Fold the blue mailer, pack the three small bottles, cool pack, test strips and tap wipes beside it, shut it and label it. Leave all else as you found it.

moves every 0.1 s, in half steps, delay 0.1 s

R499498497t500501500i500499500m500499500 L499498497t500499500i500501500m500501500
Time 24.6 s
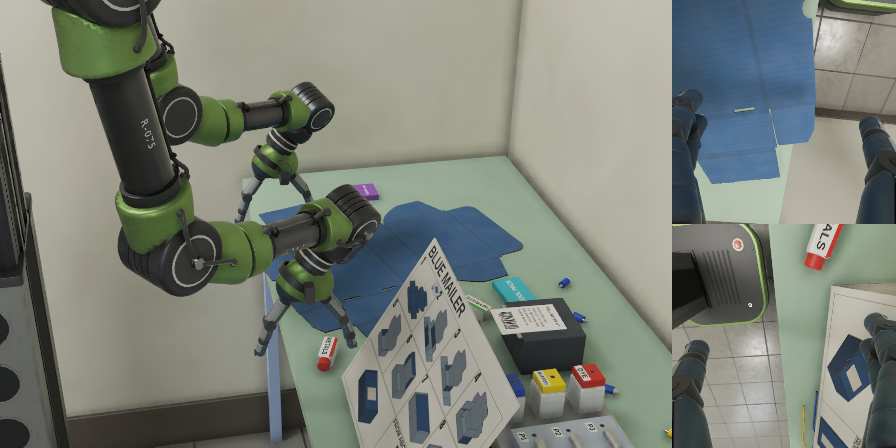C529 R487737574500600500598500521126t500425646i512574647m488574647e445659518 L470737683500600500402500479126t500575645i512426647m488426647e427658630

R501492494503512495500t500503501i500498501m500498501 L502498472504502495500t500498501
R506482487504528487500t500512504i500491503m500491503 L507496435513502491500t500490503i500507502m500507502
R511474481507546481500t500504500i500496500m500496500 L511492394519504484500t500496500i500504500m500504500
R514464476509558477500i500497499m500497499 L512488368522506482500t500497499i500505500m500505500
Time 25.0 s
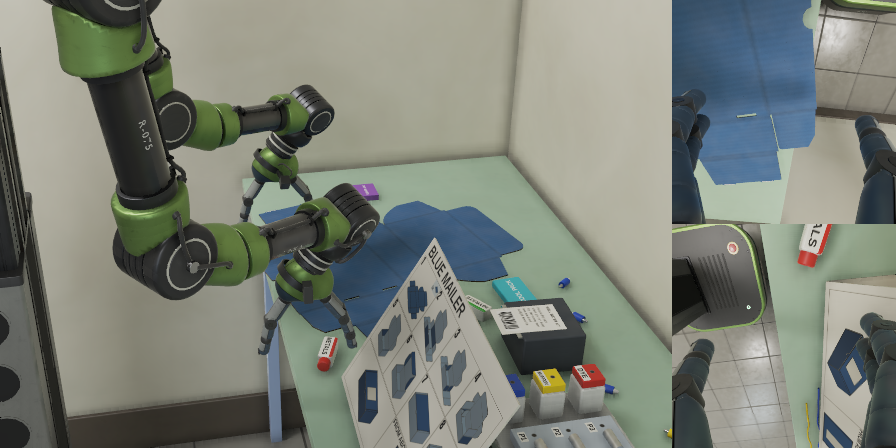C529 R488735573506600501599494509117t500433648i512568649m488568649e442660514 L472737676503600505402504481120t500568647i512431648m488431648e421660623

R516460472509564476500t500499497i500500498m500500498 L511484357520510476500t500493498i500509499m500509499
R516456472511566477500t500502499i500497499m500497499 L509482351519510474500t500496501i500503501m500503501
R516456472513568477500t500504499 L508478349514512471500t500487503i500509502m500509502
R516454472514568480500t500505500i500495500m500495500 L506476348510514469500t500496499i500504499m500504499
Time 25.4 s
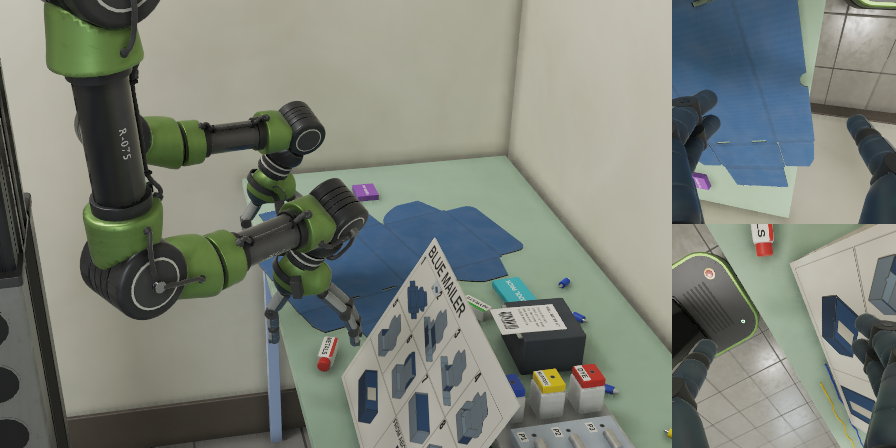C529 R491728568519598502594482472114t500434646i512565647m488565647e433661505 L474734653517597517403519487108t500563647i512437648m488437648e404660611

R516452472516568481500t500505500i500496500m500496500 L506472348507514468500t500493498i500508498m500508498
R516452472517568484500t500506500i500495500m500495500 L503470346502516468500t500495497i500507498m500507498
R514452471519568484500i500491500m500491500 L503468346498516468500t500491499i500510499m500510499
R514452471519566487500t500505500i500495500m500495500 L500464347493518468500t500496500i500504500m500504500
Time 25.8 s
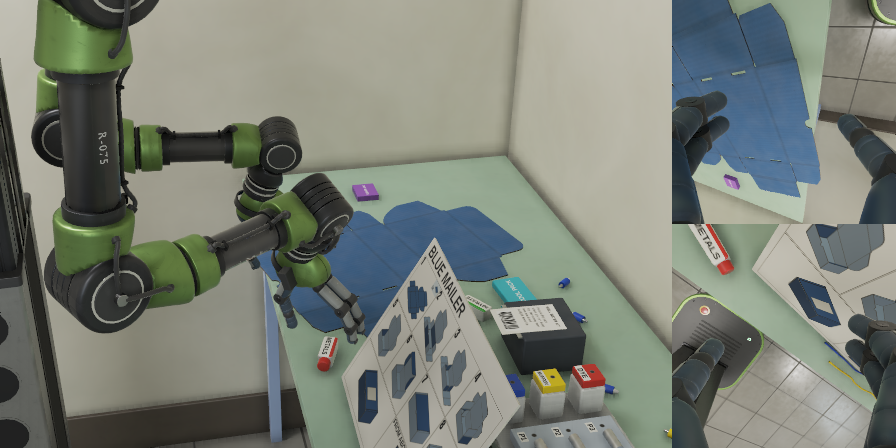C529 R494720564529596501575478438101t500440646i512558647m488558647e424660498 L476730628534592518407536496088t500553645i512448646m488448646e388658613

R513454473519562489500t500505500i500496500m500496500 L499462349490518471500t500487500i500510500m500510500
R512456475520560490500t500506500i500495500m500495500 L499460353487518472500t500496500i500505500m500505500
R511462477521556492500t500504500i500499500m500499500 L498460357484518473500t500489500i500512500m500512500
R510466478522552495500t500509500i500493500m500493500 L498460361482516473500t500495500i500505500m500505500
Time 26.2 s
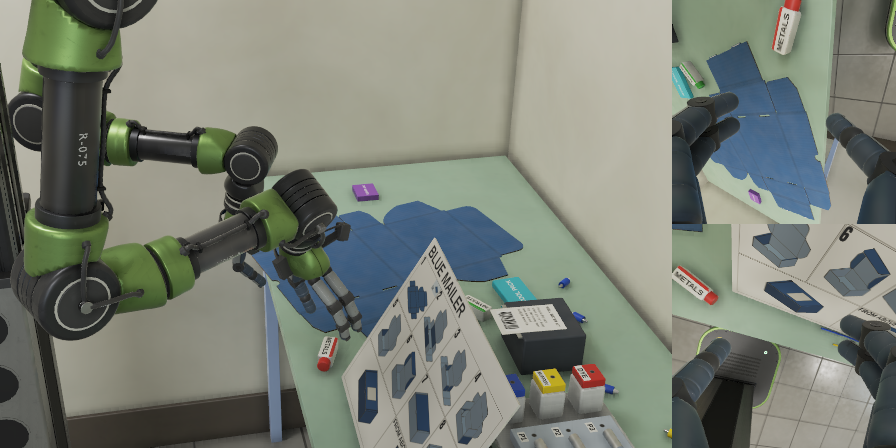C529 R496713559534594501548483414090t500446645i512553647m488553647e416658493 L476723605550586510413550503071t500544645i512456646m488456646e381655624

R510472483521544497500t500504500i500497500m500497500 L495462367482516473500t500486499i500510500m500510500
R507478486519536498500t500505500i500496500m500496500 L495462371481514475500t500495500i500505500m500505500
R504486491513526500500i500499500m500499500 L494470397484510481500t500495500i500505500m500505500
Rt500513499i500491500m500491500 L495480436t500497500i500505500m500505500
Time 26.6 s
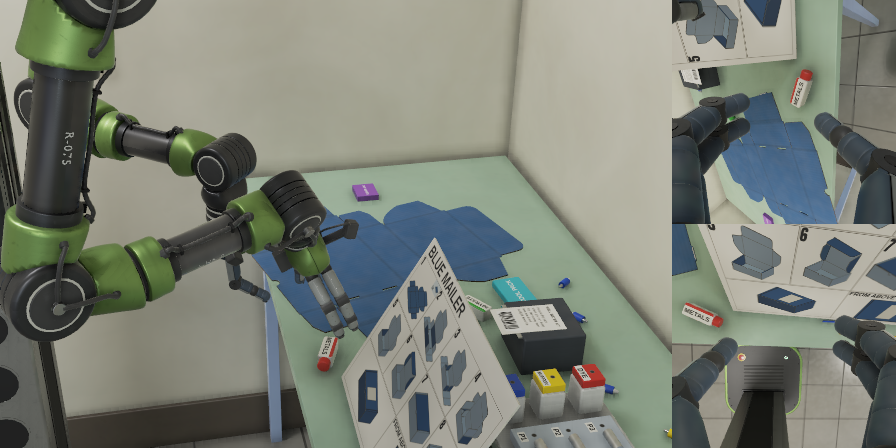C529 R497710557535593503528493404080t500452646i512549647m488549647e411656491 L476717584562579499421562504054t500535645i512464646m488464646e384655633

Rt500501500i500497500m500497500 L499492471494504495500t500498500i500501500m500501500
Rt500507500i500493500m500493500 Lt500488498i500509499m500509499
Rt500494501i500501500m500501500 Lt500499500i500503500m500503500
Rt500496500 Lt500493499i500507499m500507499
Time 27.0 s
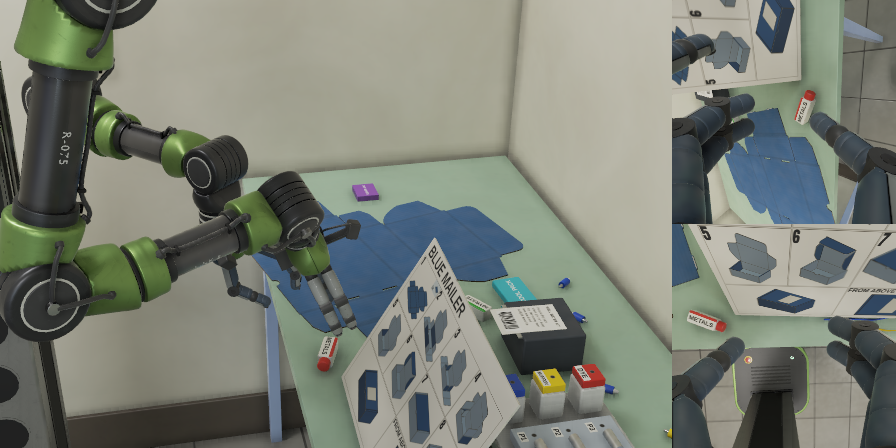C529 R497709557535593503525494403068t500458646i512543647m488543647e410656491 L476716581563577496423563503040t500527644i512470646m488470646e385655634

Rt500495500 Lt500505501i500499501m500499501
B500501500
B501506503
L498498499 B504516508
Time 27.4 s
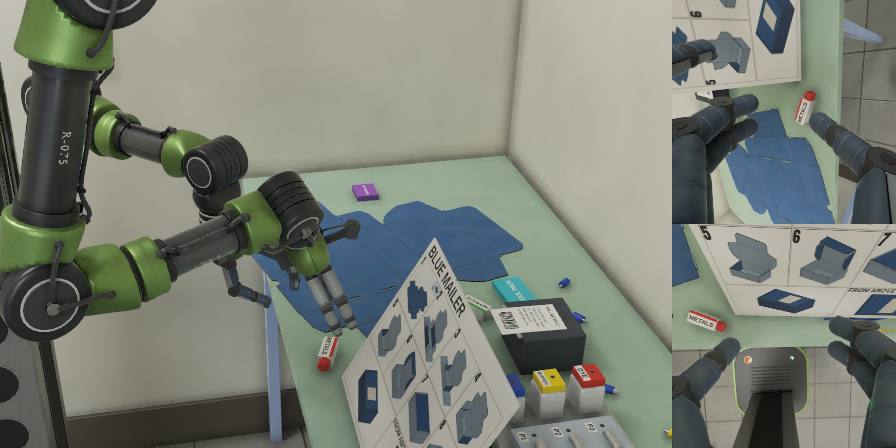C529 R497709558535593504525494403075t500453646i512545647m488545647e410656492 L475716581563577496423563503044t500532645i512470647m488470647e384655635

B506528513
B508538517
B509546521
B511553524
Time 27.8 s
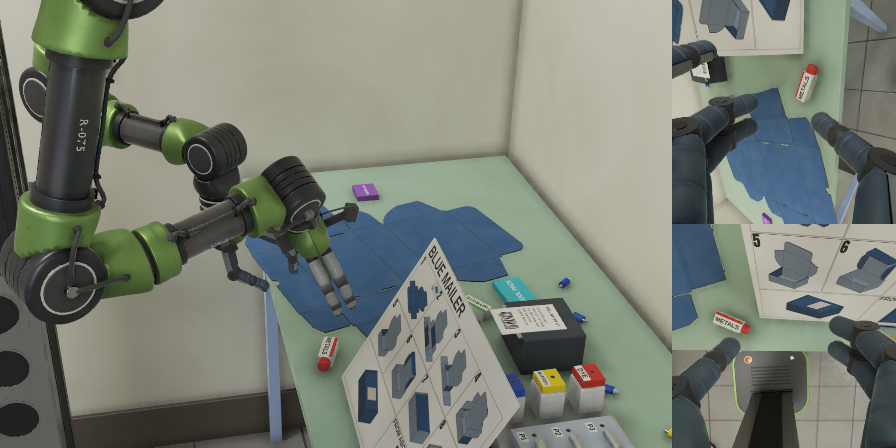C529 R497709578535593505530494405075t500453646i512545647m488545647e414656507 L474716600563577499423563499045t500532645i512470647m488470647e380654650

B512559526
B512562528
B512563529
L498500499 B512562528
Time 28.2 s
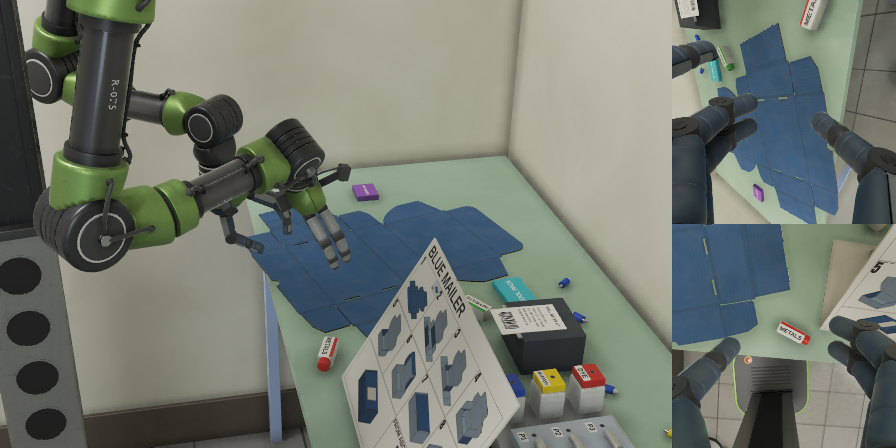C529 R494709613535593508538494408075t500453646i512545647m488545647e417656535 L469716633563577504423563493045t500532645i512470647m488470647e372655674

B512559527
B511554525
B509547521
B508538517
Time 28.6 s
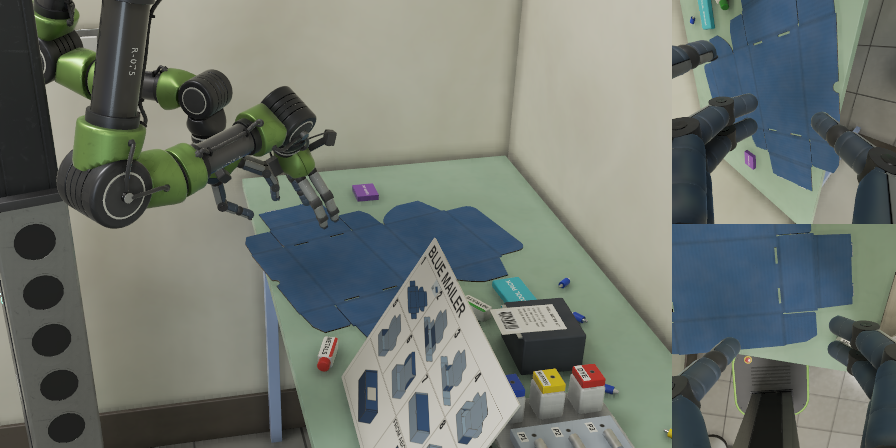C529 R489709644534593510544493411075t500453646i512545647m488545647e417656560 L463716662563577508424563487045t500532645i512470647m488470647e363655696

B506529513
B504518509
B501508504
hold
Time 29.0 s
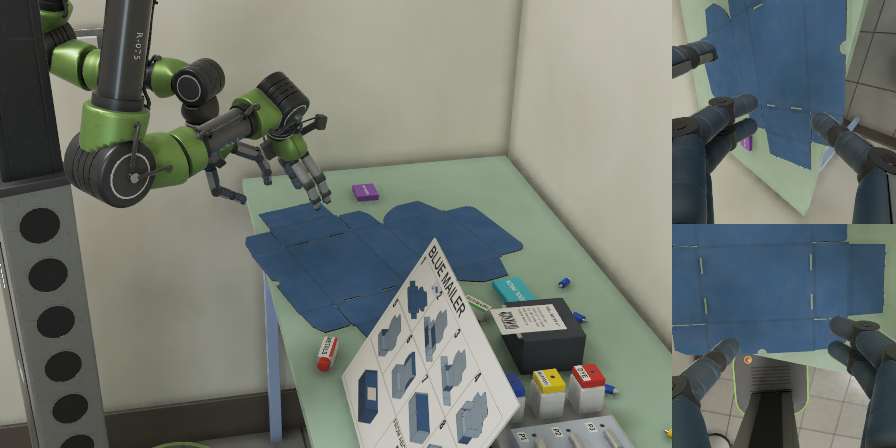C529 R486709655534593511547494412075t500453646i512545647m488545647e417656570 L460716673563577510424563485045t500532645i512470647m488470647e359655703

hold
hold
hold
hold
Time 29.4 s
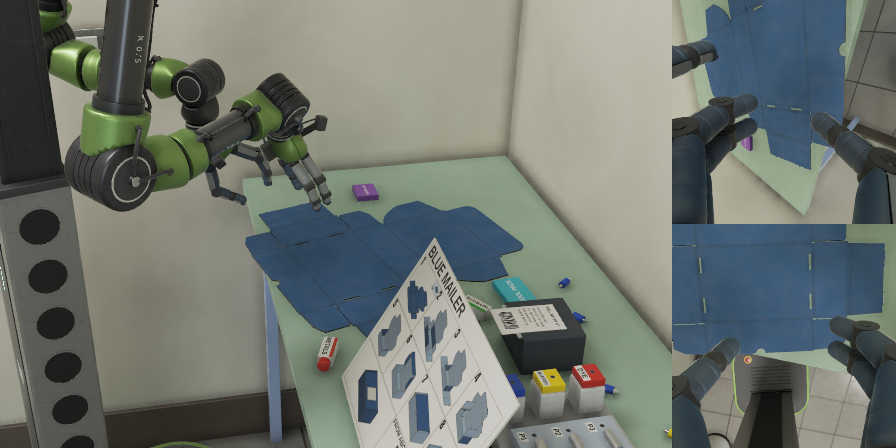C529 R486709654534593512547494412075t500453646i512545647m488545647e417656570 L460716671563577510424563485045t500532645i512470647m488470647e359655703

R498500504
R499508502e500510500 L499508502e500510500
R499524497e500524500 L499524497e500524500
R499544497e500540500 L499544497e500540500
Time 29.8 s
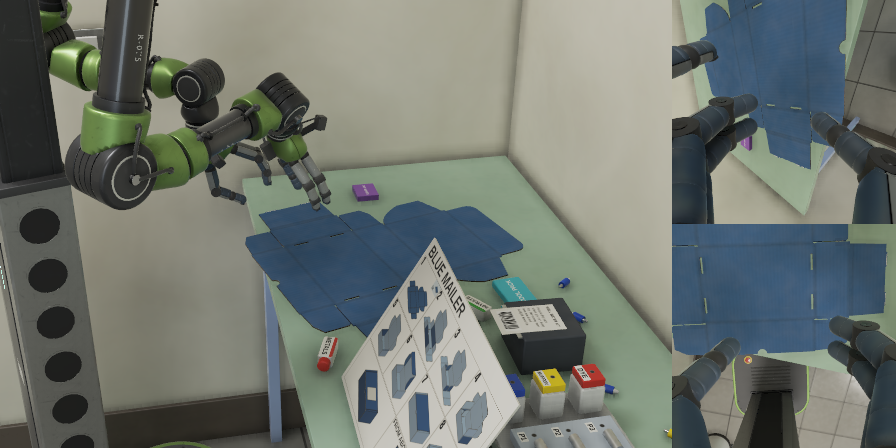C529 R486711655534593511547494412075t500453646i512545647m488545647e417657570 L460717672563577510424563485045t500532645i512470647m488470647e359656703

R499560497e500550500 L499560497e500550500
R500562500e500554500 L500562500e500554500
R500560500e500556500 L500560500e500556500
R500556500e500556500 L500556500e500556500
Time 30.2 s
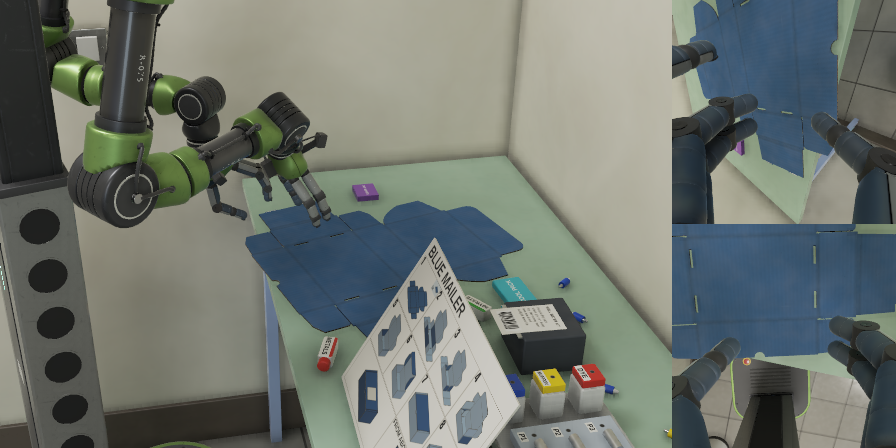C529 R486720654534593512547494412075t500453646i512545647m488545647e417666570 L460727672563577510424563485045t500532645i512470647m488470647e359664703

R498556499e500556500 L498556499e500556500
R498554499e500556500 L498554499e500556500
R498546499e500556500 L498546499e500556500
R498530499e500544500 L500530500e500544500
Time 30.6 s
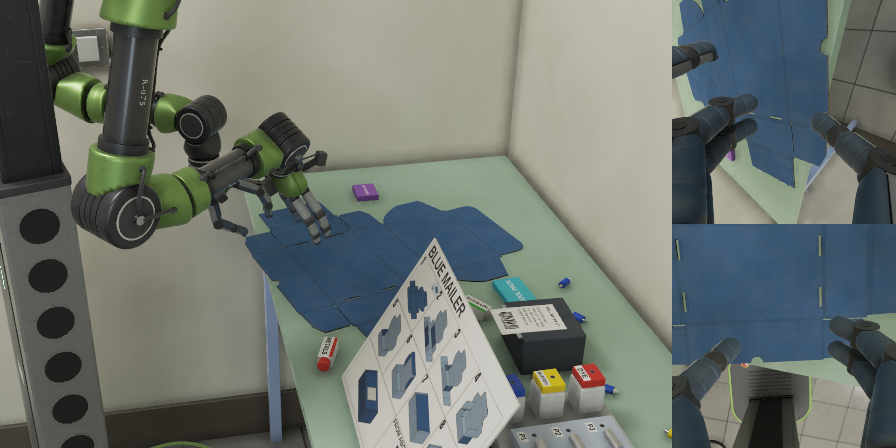C529 R486729654534593512547494412075t500453646i512545647m488545647e417675570 L460736672563577510424563485045t500532645i512470647m488470647e359673703

hold
hold
hold
hold
